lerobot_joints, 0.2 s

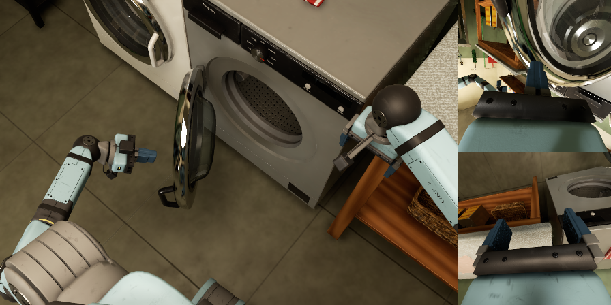R joints 75 4 -75 81 -107 101 -106, 585 80 965, 0 0 -100, 0 100 0, 94. L joints -16 27 24 72 107 -73 -102, 385 563 597, 63 -69 -35, 72 69 -5, 0. Torso joints 255. Camera 103 24 1836, 32 28 -91, 65 -76 -1
{"right_j1.pos": 75.2, "right_j2.pos": 3.7, "right_j3.pos": -75.2, "right_j4.pos": 81.2, "right_j5.pos": -107.0, "right_j6.pos": 100.9, "right_j7.pos": -106.1, "right_grip.pos": 100, "left_j1.pos": -16.5, "left_j2.pos": 27.0, "left_j3.pos": 23.8, "left_j4.pos": 72.2, "left_j5.pos": 106.8, "left_j6.pos": -72.6, "left_j7.pos": -102.4, "left_grip.pos": 0, "t1.pos": 255.0}

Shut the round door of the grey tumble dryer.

{"right_j1.pos": 75.2, "right_j2.pos": 3.7, "right_j3.pos": -75.2, "right_j4.pos": 81.2, "right_j5.pos": -107.0, "right_j6.pos": 100.9, "right_j7.pos": -106.1, "right_grip.pos": 100, "left_j1.pos": -13.6, "left_j2.pos": 25.9, "left_j3.pos": 23.4, "left_j4.pos": 66.8, "left_j5.pos": 108.2, "left_j6.pos": -75.6, "left_j7.pos": -108.4, "left_grip.pos": 0, "t1.pos": 255.0}
